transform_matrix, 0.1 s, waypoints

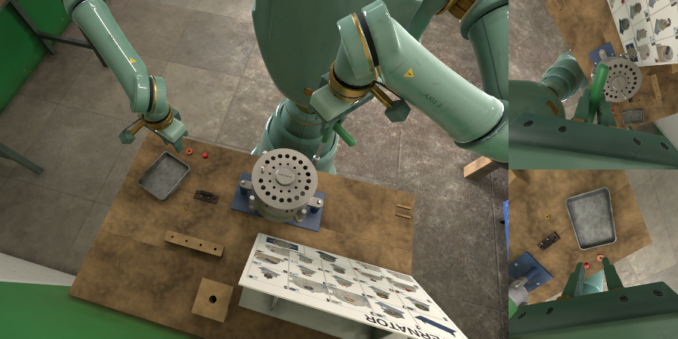R 367 -334 891, -1 0 -100, -33 -94 0, 33. L 339 41 1095, 0 1 -100, 77 -64 -1, 14. Base. Camera 675 -20 1574, -40 -11 -91, -28 96 0
right matrix: 0.944 -0.331 -0.007 0.367 -0.331 -0.944 0.000 -0.334 -0.007 0.002 -1.000 0.891; gripper: 0.033
left matrix: 0.640 0.769 -0.004 0.339 0.769 -0.640 0.009 0.041 0.004 -0.009 -1.000 1.095; gripper: 0.014
base: 0.000 0.000 0.000

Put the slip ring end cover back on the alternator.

right matrix: 0.944 -0.331 -0.007 0.366 -0.331 -0.944 0.000 -0.334 -0.007 0.002 -1.000 0.892
left matrix: 0.079 0.997 -0.003 0.339 0.997 -0.079 0.006 0.041 0.005 -0.003 -1.000 1.100; gripper: 0.000
base: 0.000 0.000 -0.001
